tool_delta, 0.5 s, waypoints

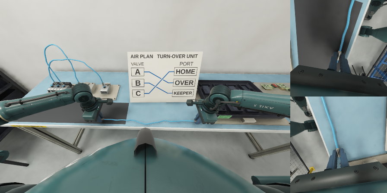R 284 479 253, 0 100 1, 5 -1 100, 10. L -247 480 265, -1 100 1, -1 1 -100, 10. Base. Head 0 48. Camera 497, 0 74 67, 100 0 0

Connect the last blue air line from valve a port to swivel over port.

R537499446474561513490 L517499449524546496490 B500500500
